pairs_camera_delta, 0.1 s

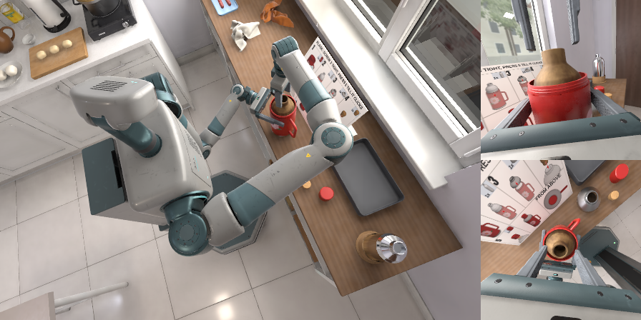R 178 -262 1013, 15 32 94, -49 85 -21, 70. L 217 -216 1114, 86 43 -28, -49 85 -21, 118. Base. Camera 1174, -15 -32 -94

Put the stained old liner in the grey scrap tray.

R: position x=+0 y=+1 z=+7 rotation rx=+0.1 ry=+0.4 rz=-0.1 grip=-14 | L: position x=+0 y=-1 z=+0 rotation rx=-0.1 ry=+0.0 rz=+0.1 grip=-10 | base forward=+0 left=+0 turn_left=+0.0
